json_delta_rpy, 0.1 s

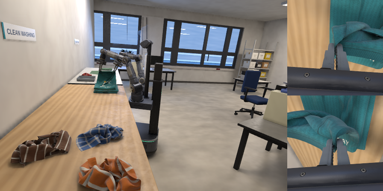R 383 37 1040, 32 37 -87, -85 -31 -44, 7. L 545 107 1041, 15 20 -97, -92 -34 -21, 3. Base. Camera -242 1965 1318, 12 -95 -28, -99 -14 7

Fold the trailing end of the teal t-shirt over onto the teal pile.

{"right": {"position": {"x": 1.9, "y": -2.8, "z": -4.6}, "rotation": {"roll": 0.7, "pitch": 0.3, "yaw": 0.3}, "grip": 0.07}, "left": {"position": {"x": 1.9, "y": -2.8, "z": -4.7}, "rotation": {"roll": 0.6, "pitch": 0.3, "yaw": 0.3}, "grip": 0.00}}
